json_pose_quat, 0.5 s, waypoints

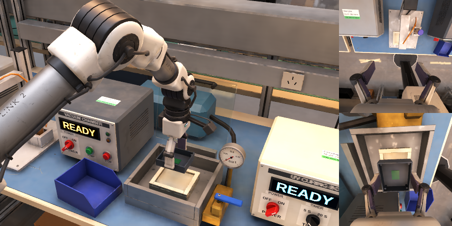R 601 -420 983, 0 0 -100, -100 0 0, 72. L 564 247 1254, 0 0 -100, 0 -100 0, 96. Camera -125 -727 1586, 79 35 -51, 42 -91 1
{"right": {"position": [0.601, -0.420, 0.983], "rotation": [0.001, 0.707, -0.708, 0.000], "gripper": 0.072}, "left": {"position": [0.564, 0.247, 1.254], "rotation": [0.000, -1.000, 0.000, 0.001], "gripper": 0.096}}

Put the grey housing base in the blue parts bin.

{"right": {"position": [0.557, -0.339, 0.981], "rotation": [0.000, 0.875, -0.485, -0.002], "gripper": 0.062}, "left": {"position": [0.564, 0.248, 1.254]}}
